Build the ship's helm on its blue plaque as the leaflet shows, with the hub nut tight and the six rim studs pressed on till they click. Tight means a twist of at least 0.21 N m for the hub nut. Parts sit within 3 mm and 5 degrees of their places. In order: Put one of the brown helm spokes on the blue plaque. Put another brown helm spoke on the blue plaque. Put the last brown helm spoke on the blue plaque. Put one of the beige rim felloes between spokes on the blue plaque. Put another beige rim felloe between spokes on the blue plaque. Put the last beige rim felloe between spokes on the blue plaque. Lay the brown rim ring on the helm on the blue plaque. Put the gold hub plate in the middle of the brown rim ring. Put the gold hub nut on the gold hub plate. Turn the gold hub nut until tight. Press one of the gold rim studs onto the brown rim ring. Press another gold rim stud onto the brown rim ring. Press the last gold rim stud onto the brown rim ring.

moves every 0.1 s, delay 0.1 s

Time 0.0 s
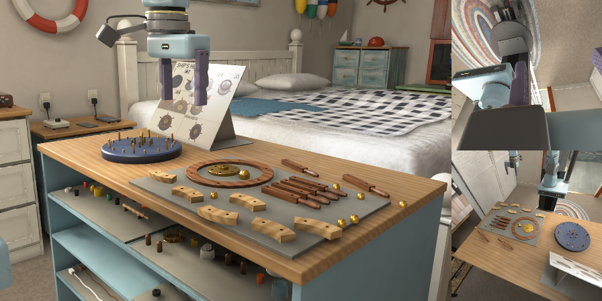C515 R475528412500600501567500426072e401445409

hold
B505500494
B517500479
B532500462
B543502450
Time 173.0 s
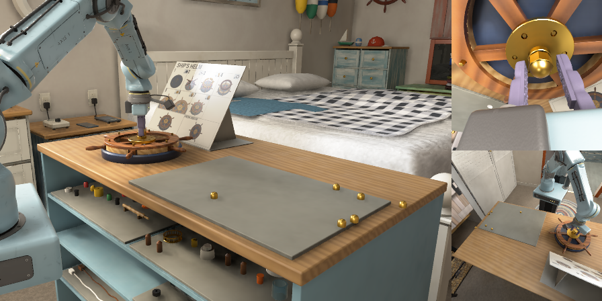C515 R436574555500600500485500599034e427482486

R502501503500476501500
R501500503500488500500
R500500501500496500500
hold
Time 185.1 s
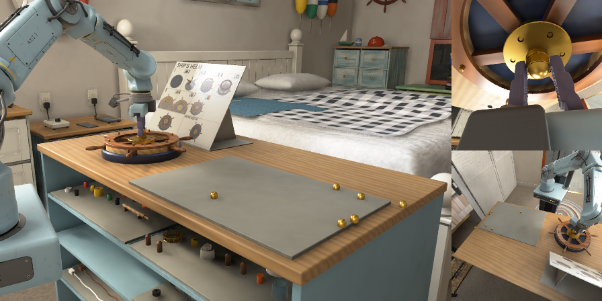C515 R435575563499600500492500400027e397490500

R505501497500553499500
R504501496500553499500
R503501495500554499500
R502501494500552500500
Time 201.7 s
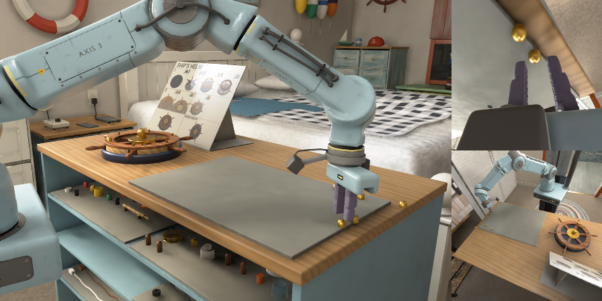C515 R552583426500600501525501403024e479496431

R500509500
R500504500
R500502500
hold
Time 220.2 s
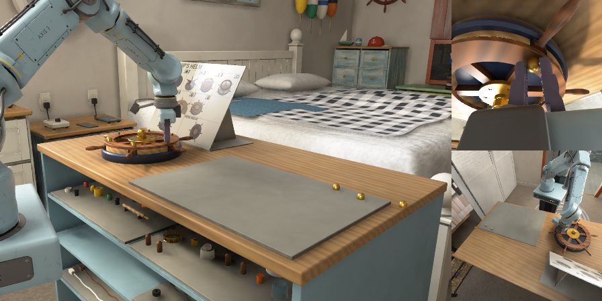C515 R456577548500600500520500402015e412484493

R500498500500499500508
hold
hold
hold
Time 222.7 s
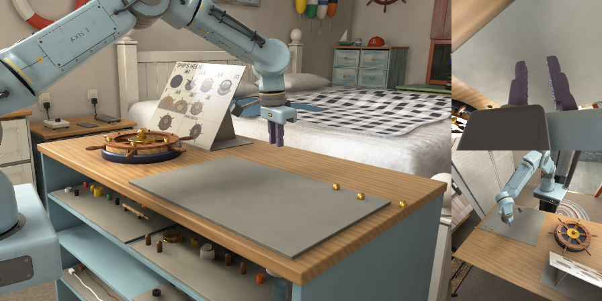C515 R532567496509600505539501408023e458488465

R550511467501497498500
R544514472500497498500
R536516477500497498500
R527517482
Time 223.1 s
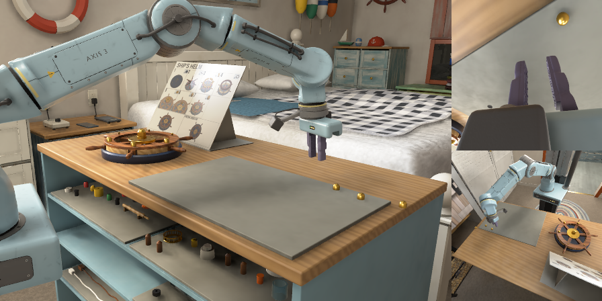C515 R554572482511599506544500410023e473502455

R519515487501499499500
R511513494
R504509498
hold
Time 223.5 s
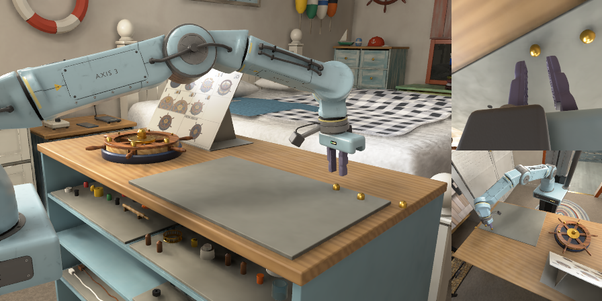C515 R563578476512599507546500411023e480513450

hold
hold
R501506500499502500500
R501511500499504500500
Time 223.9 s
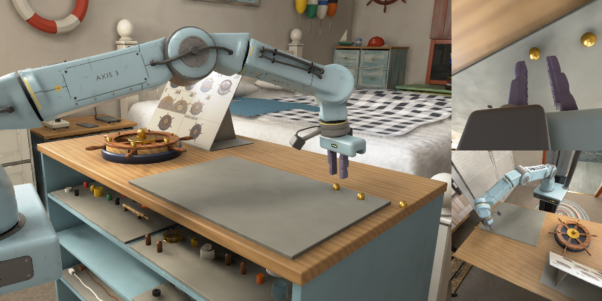C515 R563579476512599507546500411023e480514450

R501514501500503500500
R500513500
R500511500
R500507500
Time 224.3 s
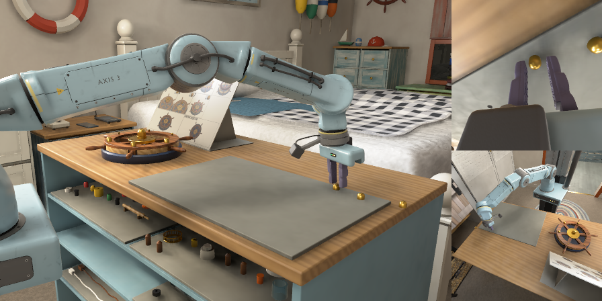C515 R563585476512599506542500409023e480517451

R500503500
hold
hold
R500500500500500500477
hold
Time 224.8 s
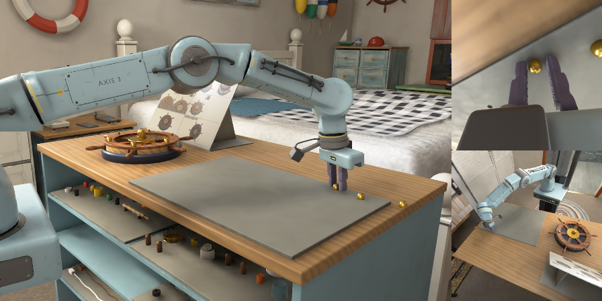C515 R563586476512599506542500409023e481518451

hold
hold
hold
hold
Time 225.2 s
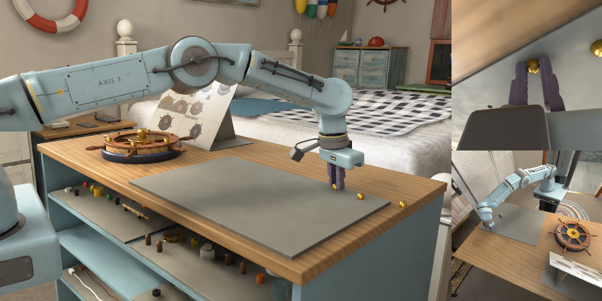C515 R563586476513599506542500409015e481518451

R500499500
R500493501
R498485502
R492479507
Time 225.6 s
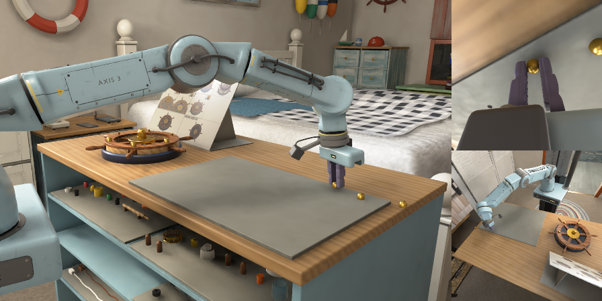C515 R563584476512599506542500409015e481517451

R484478514e485474513
R473477525
R465479532
R459481536
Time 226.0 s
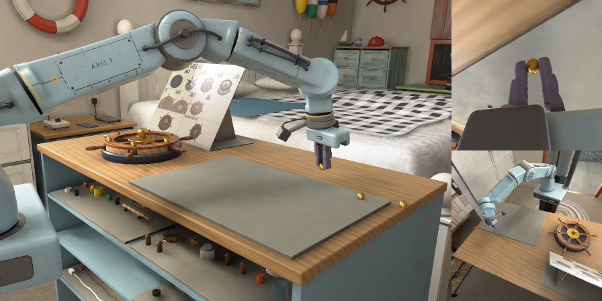C515 R554575484513599506542500409015e475506456

R455485539
R454488541
R454490541500499500500
R454492541
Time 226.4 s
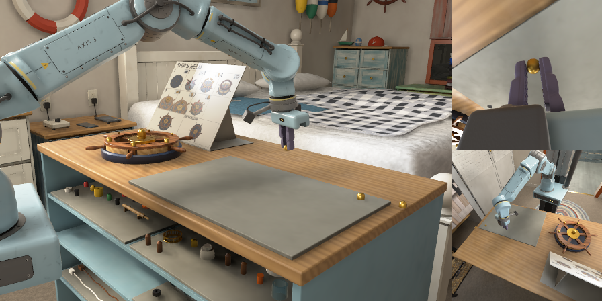C515 R535569501513599506543500409015e461492466

R453493542
R454495541
R454497541
R454498542
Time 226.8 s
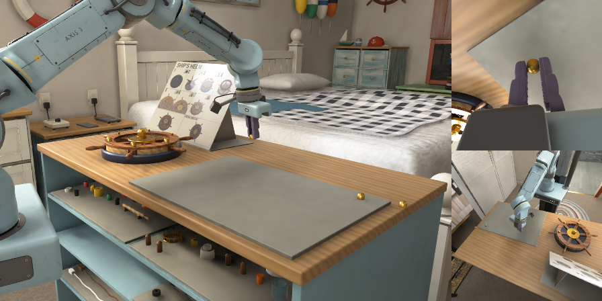C515 R515566520513599506543500410015e447486475

R453499541500499500500
R453500541e468502522
R454500541
R453501543
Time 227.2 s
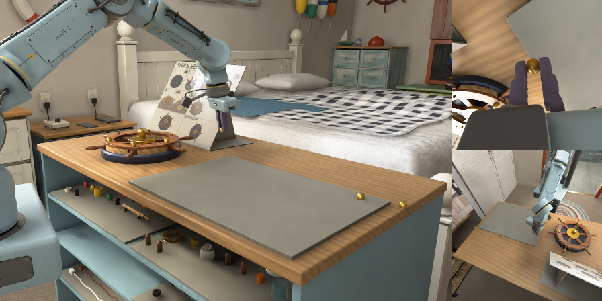C515 R497566536513599506544500410015e433485484

R453500542
R453501542500499500500
R455503540
R458505537
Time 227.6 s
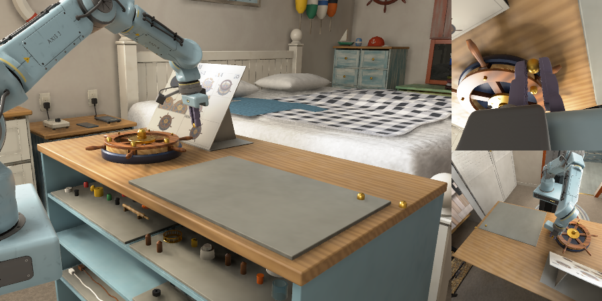C515 R475566557513599506544500410015e421489493

R462507533
R471509526
R478510520
R487510513
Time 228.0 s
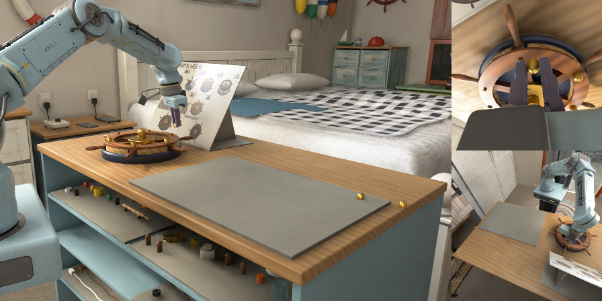C515 R460569570512599506544500410015e413496500

R493509506
R497505502
hold
R500500500
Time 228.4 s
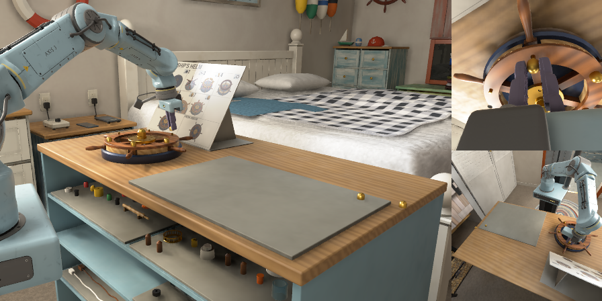C515 R457572573512599506544500410015e412499502

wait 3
R501501499
R502503499
R501504500
R500505500
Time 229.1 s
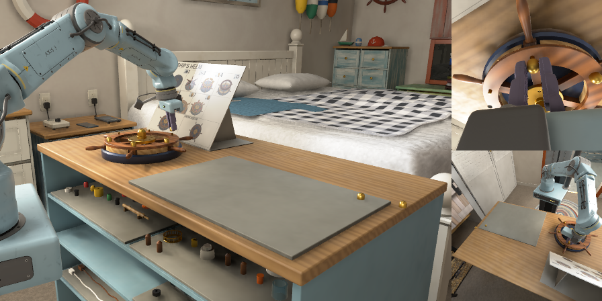C515 R457573573512599506544500410015e412500502

R500505500
R500505500
R500505500
R500506500
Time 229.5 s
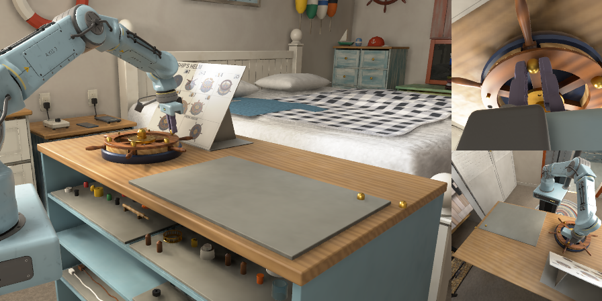C515 R457575573512599506544500410015e412500502

R500508500
R500509500
R500510500
hold
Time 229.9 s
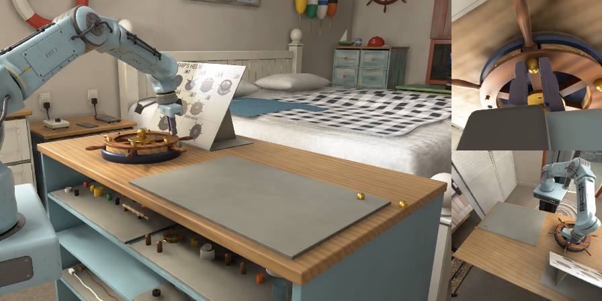C515 R457577573512599506544500410015e412501503

hold
R501502500
R501500500
R501499500
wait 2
R501499500500500500514
R501499500500500500509
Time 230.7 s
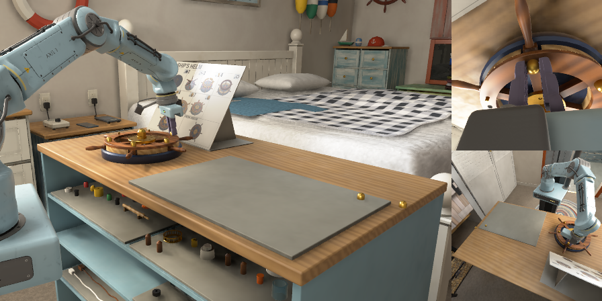C515 R457577573512599506544500410015e412501503

hold
hold
R500499500
hold
R500495501
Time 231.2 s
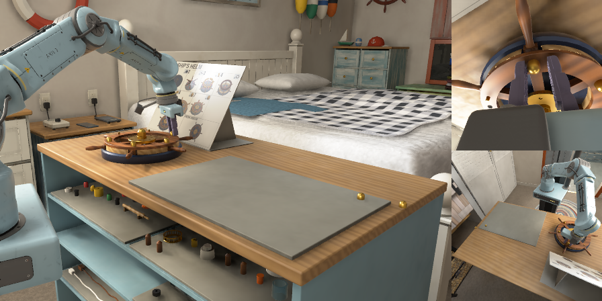C515 R457576573512599506544500410024e412501503

R499489501
R502484498
R506484494
R515486486500500499500
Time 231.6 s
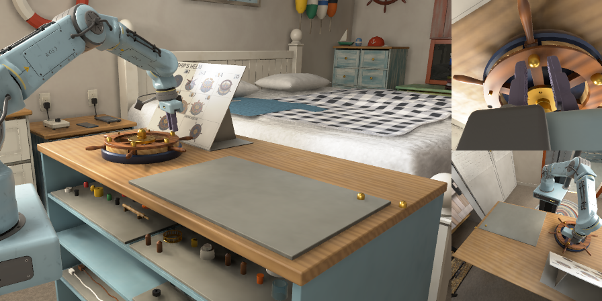C515 R457572573512599506544500410024e412500502

R523488478
R531489471
R538493465501499499500
R542496461
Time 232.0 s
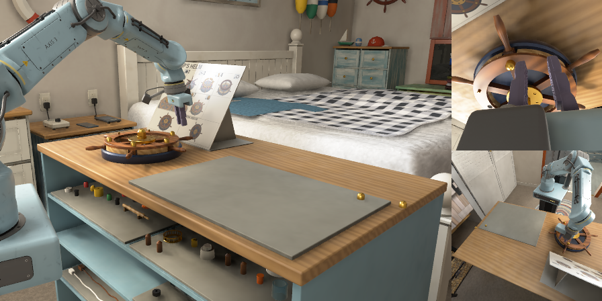C515 R467567564513599506544500410024e416492497

R544497458500500499500
R545499457500500499500e521487482
R545500458501500499500
R545500458
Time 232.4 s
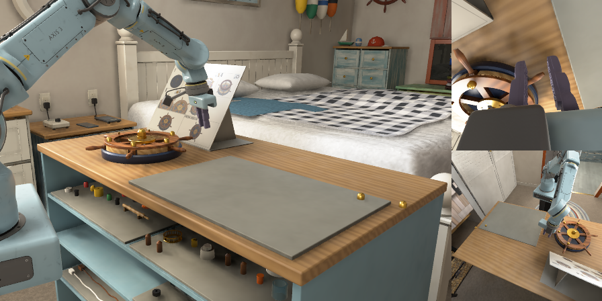C515 R485566546515599508545500411024e425484488

R545499458500500499500
R545500457500500498500
R544500458
R544500458501500499500
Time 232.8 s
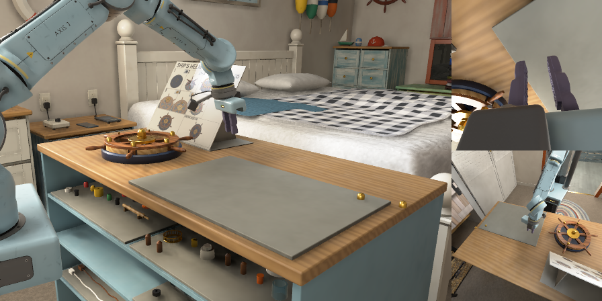C515 R505566527517598508545500411024e437482480

R545500458501500499500
R545500458501500499500
R544500459
R545501458501500498500
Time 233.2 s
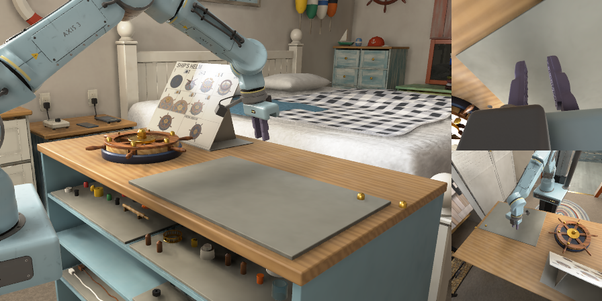C515 R524566508518598510546500411024e449482469

R545502458
R544503458
R544505457500500499500
R544508458501500498500
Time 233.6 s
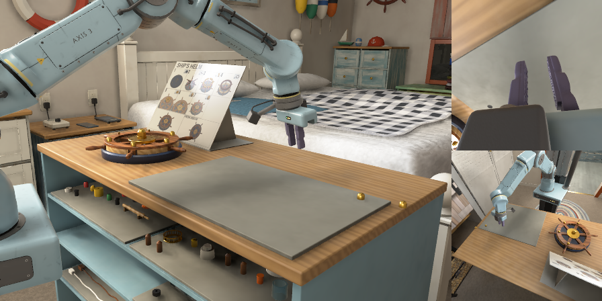C515 R543566490520597510546500411024e462488459

R544510459
R540512462501500499500
R535513467
R529514473501500499500
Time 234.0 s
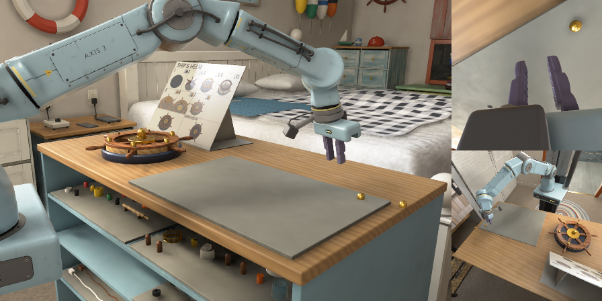C515 R562570472522597511546500411024e475499447

R522516479
R514515486500500499500
R508512493
R504508497
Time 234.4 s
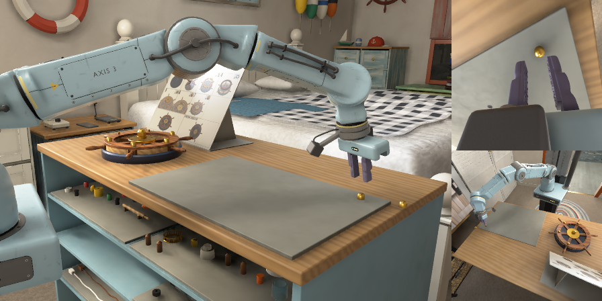C515 R572577462522597512546500411024e482511441

hold
hold
hold
hold
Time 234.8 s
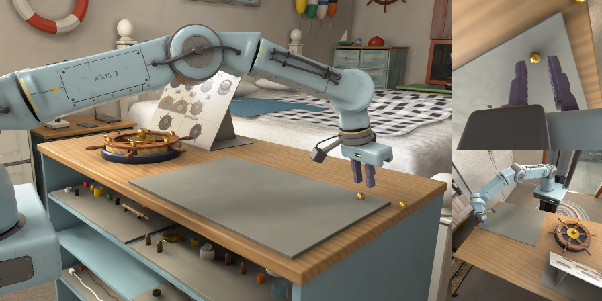C515 R573579461523597512546500411024e483513440

R499505500500501500500
R499511500500503500500
R500514500
R500513500
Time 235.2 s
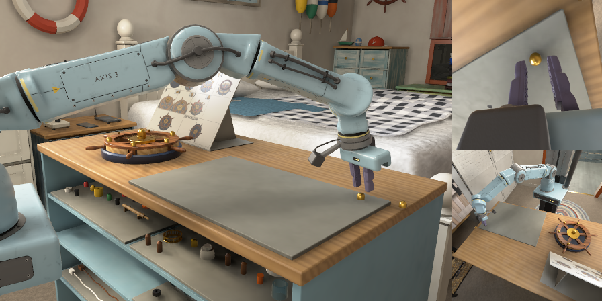C515 R573582461523597511544500410024e483513441

R500511500
R500507500
R500504500
hold
